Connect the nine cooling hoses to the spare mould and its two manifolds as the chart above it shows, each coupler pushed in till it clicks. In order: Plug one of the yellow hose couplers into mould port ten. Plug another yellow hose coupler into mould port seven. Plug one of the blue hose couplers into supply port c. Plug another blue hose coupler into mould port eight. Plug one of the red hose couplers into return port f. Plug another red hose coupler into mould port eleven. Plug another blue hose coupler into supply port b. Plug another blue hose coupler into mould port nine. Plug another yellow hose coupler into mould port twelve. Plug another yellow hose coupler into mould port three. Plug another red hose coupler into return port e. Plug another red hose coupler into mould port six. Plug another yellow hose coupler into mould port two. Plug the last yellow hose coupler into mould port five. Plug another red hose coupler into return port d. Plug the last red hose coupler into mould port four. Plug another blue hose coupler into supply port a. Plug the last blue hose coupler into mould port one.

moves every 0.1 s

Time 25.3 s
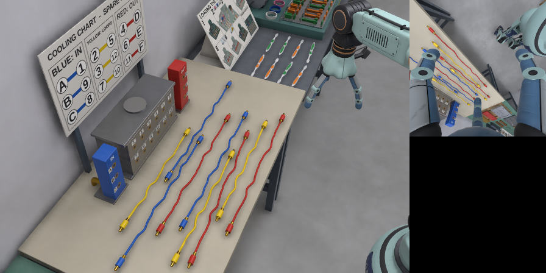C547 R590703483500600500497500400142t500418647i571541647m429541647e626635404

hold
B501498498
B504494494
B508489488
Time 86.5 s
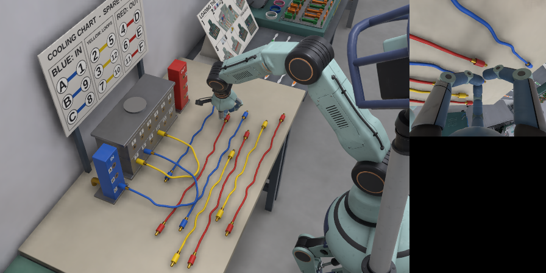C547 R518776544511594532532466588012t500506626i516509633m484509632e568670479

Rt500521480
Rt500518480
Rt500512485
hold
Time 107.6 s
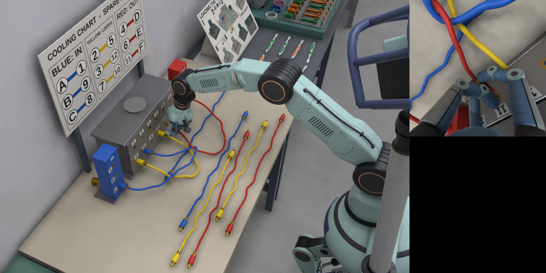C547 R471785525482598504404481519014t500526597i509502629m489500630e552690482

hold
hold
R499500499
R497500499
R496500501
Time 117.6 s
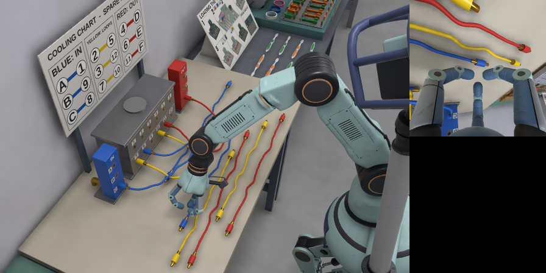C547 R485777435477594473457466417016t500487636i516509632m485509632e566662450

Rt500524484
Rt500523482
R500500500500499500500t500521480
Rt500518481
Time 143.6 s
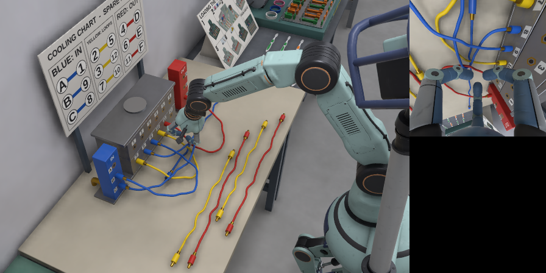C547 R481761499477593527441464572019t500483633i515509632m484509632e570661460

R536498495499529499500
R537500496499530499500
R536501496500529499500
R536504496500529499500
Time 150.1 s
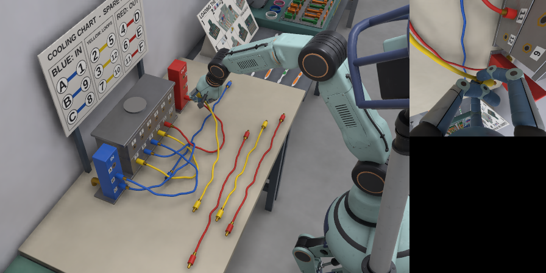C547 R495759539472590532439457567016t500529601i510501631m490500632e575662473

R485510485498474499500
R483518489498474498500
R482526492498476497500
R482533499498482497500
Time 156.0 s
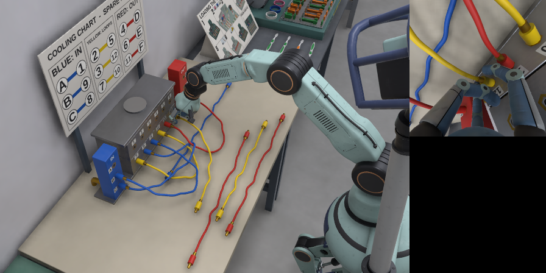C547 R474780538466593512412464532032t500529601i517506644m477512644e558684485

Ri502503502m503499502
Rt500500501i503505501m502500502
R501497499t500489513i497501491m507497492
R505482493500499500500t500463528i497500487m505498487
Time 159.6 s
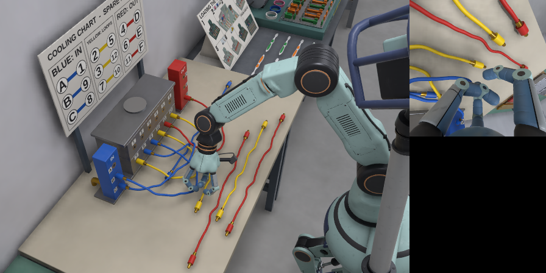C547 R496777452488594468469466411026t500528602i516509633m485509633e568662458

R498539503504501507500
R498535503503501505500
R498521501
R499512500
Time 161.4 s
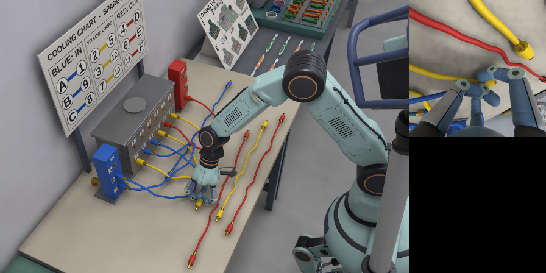C547 R495792453482594471470467411015t500528601i510501627m491501627e562667459

hold
R501486501499500500500
R503471502497500499500
R504458505496502498500
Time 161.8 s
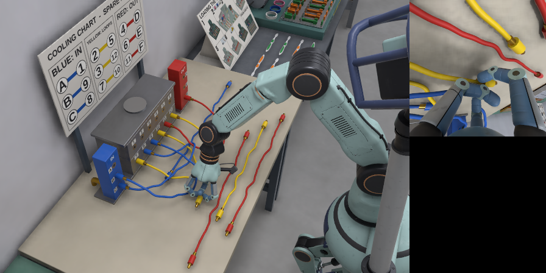C547 R496786453483594469470465411016t500528601i510502627m491502628e565664459

R503450508495504498500
R501446512494507499500
R497446517493511500500
R493452524492517502500
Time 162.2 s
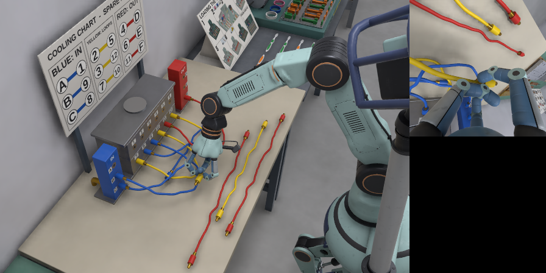C547 R496763458480591463460458419016t500528601i510502627m491502628e576657459

R489461529492522504500
R488471530493525504500
R489480529496526503500
R490488526498527502500
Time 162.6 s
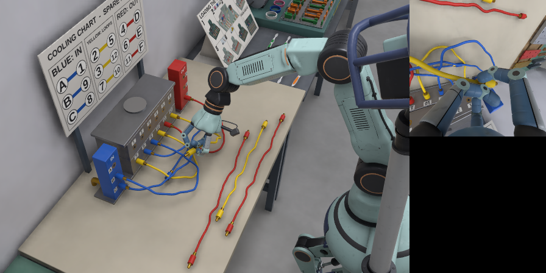C547 R490749471462586465436449442016t500528601i510502627m491502628e583653460

R492494523499527501500
R494498521500527500500
R495500520501528499500
R494502519501527499500
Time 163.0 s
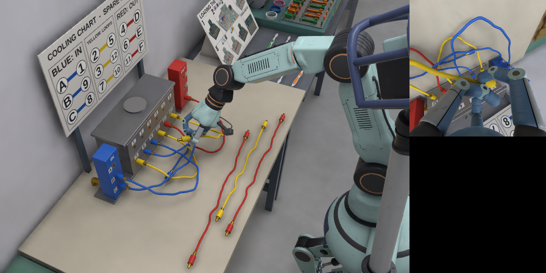C547 R487748481452586483418449473016t500528601i510502627m491502628e586652459

R492504520501527498500
R490506520501528496500
R487505519501527496500
R479506521500527494500
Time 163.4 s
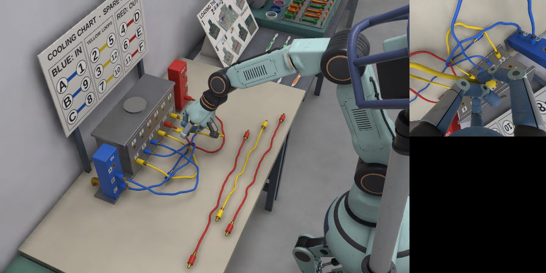C547 R482750490453588504412453507016t500528601i510502627m491502628e583653459

R471508522498526493500
R469518521498521493500
R471526517499514494500
R478527512499508497500
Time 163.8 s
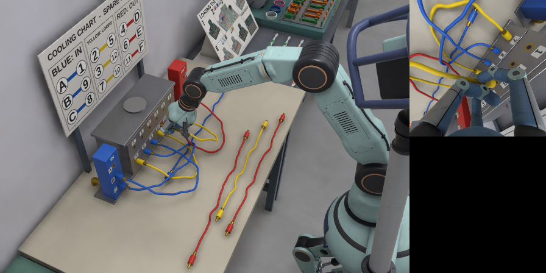C547 R471756498464592513414462534016t500528601i510502627m491502628e567664463

R485524507499503499500
R493514503500501500500
R498505501
hold
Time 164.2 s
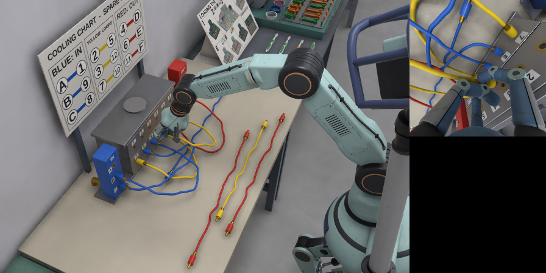C547 R466764501467593514415464538016t500528601i510502627m491502628e561670465

hold
hold
R496498501
R491496501
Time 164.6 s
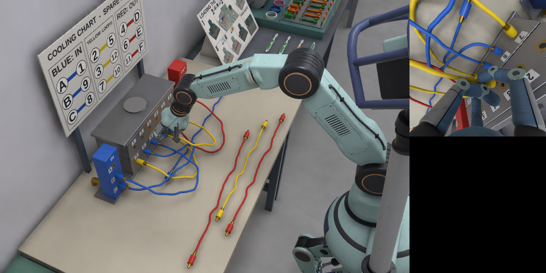C547 R466764501467593515415464538016t500528601i510502627m491502628e561670465

R490497502
R492499502
R496499501
hold
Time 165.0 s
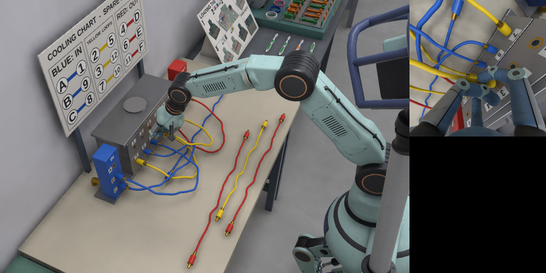C547 R462763502467593514415464538016t500528601i510502627m491502628e559672466

hold
hold
hold
R499501502
R497502503
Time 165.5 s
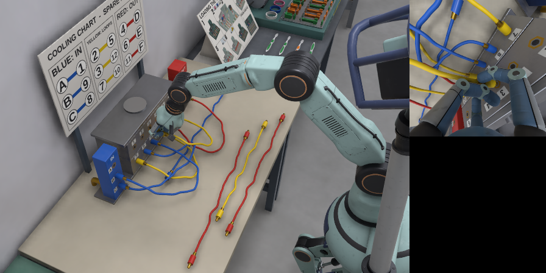C547 R462763502467593515415464538016t500528601i510502627m491502628e559672466

R497502503
R497502504
R497502504
R497501503
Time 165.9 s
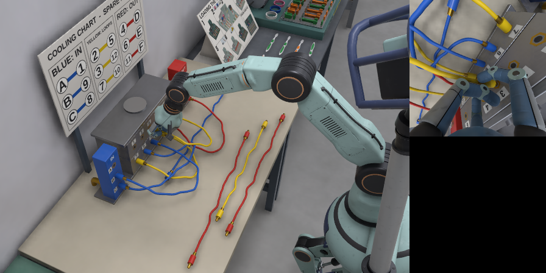C547 R460764503467593514415464538016t500528601i510502627m491502628e557674467

R497500502
R497500501
R496500501
R496501502
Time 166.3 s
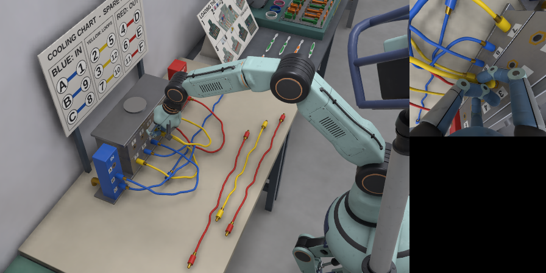C547 R459764504467593514415464538016t500528601i510502627m491501627e556675467

R495501503
R495500503
R494499503501500500500
R493500503
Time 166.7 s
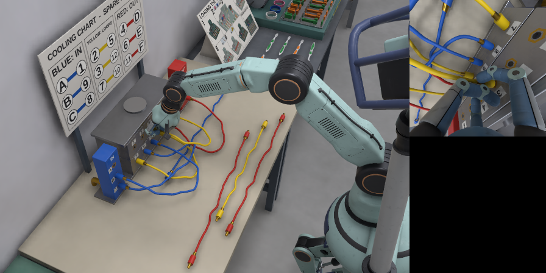C547 R458764505467593515415464538015t500528601i510500625m491500626e555676467

R492501504
R491500504
R491500504
R491500504
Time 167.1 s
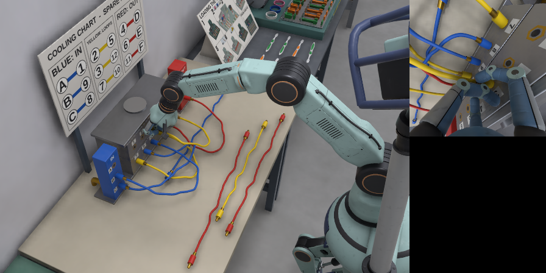C547 R456764505467593515415464538015t500528601i510499625m491498625e554678468

R499500500
hold
hold
hold
R498500501
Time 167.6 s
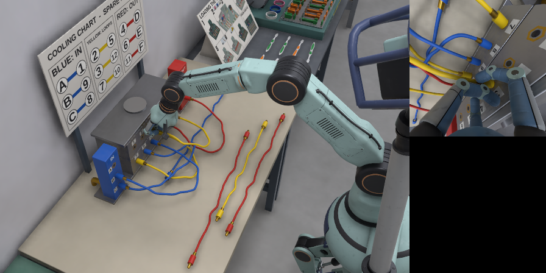C547 R456764505467593515415463538015t500528601i510499625m491499626e554678468

hold
R499500501
R503499499
R508499497
R507500497
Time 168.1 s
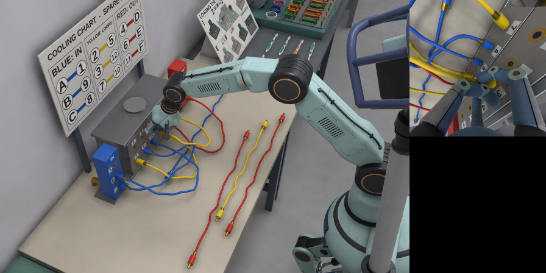C547 R458764505467593515415463538016t500528601i510504627m491504628e556676467

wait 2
R502499499
hold
Rt500500501i511506503m489507503
Ri516510509m484510509
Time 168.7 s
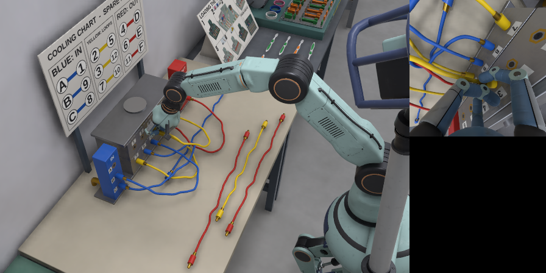C547 R458764505467593515415464538018t500528601i511506628m490505629e556676467

Ri516510509m484510509
Ri506504506m493504506
Ri494497504m504497504
Rt500500499m509495503
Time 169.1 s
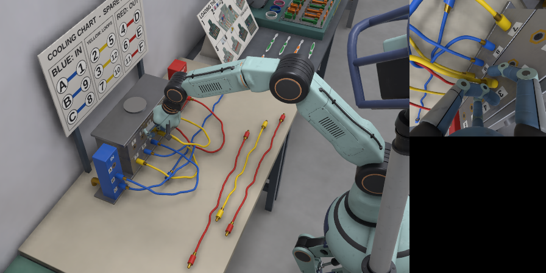C547 R459764504467593515415464538039t500528602i524514637m476514637e556675467

Ri491495503m508495503
Ri496498503m504498503
Ri499499504m500500504
Ri502501505m497502505
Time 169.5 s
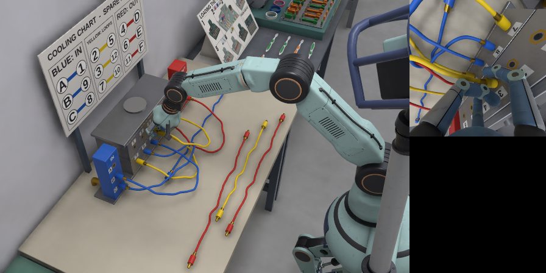C547 R459764504467593515415464538029t500528601i517510643m482510644e556675467

Rt500500501i503502505m497502504
Ri503502503
hold
R507494500t500480520i511506490m490506490
R522482501t500454530i508505486m492505486
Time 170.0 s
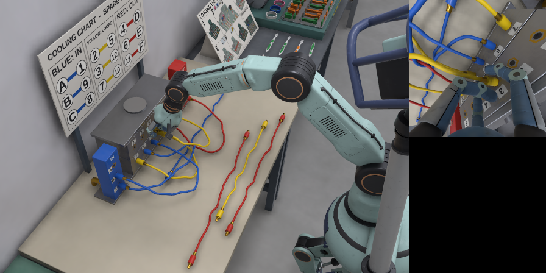C547 R460763504467593515415464538032t500525607i521512644m480512644e557674467

R540476503500501500500t500457526i507504488
R554482506499503499500i498499494m502499494
R559490509498510500500i493496499m507496499
R555497510497520500500t500484504i497498499m503498499
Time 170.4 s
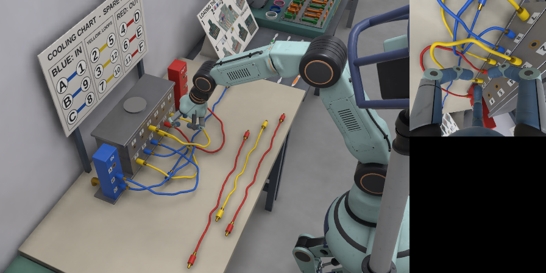C547 R484755508468593517420463548030t500482633i522513633m478513633e573660464

R550501509497527500500t500502496i481489492m519489492
R544503508497530501500t500502499i496497500m504497500
R540505508497531502500t500506499i497498502m503498502
R538506508497531502500t500505498i497498499m503498499
